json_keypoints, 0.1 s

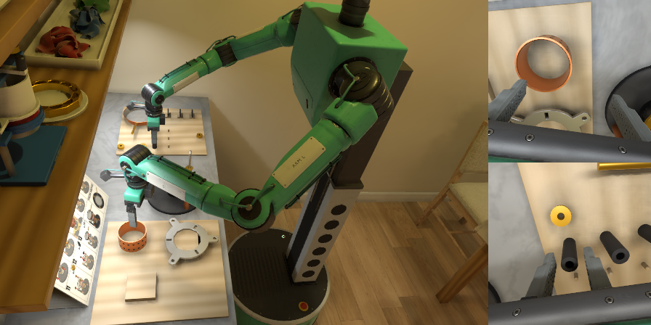R 621 -266 64, 0 0 -100, 0 -100 0, 36. L 650 184 121, 0 0 -100, -27 -96 0, 108. Base. Camera 562 965 1015, -21 -73 -65, -98 15 14
{"right": {"points": [620.8, -265.6, 184.3, 621.3, -237.5, 64.3, 621.4, -293.7, 64.3]}, "left": {"points": [650.1, 183.8, 240.9, 632.9, 122.5, 120.7, 667.0, 246.0, 121.1]}, "base": [0.0, 0.0, 0.000]}

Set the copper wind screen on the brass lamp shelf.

{"right": {"points": [620.8, -265.6, 184.3, 621.3, -237.6, 64.3, 621.4, -293.8, 64.3]}, "left": {"points": [666.7, 213.8, 226.2, 649.9, 152.7, 105.9, 684.0, 276.2, 106.6]}}
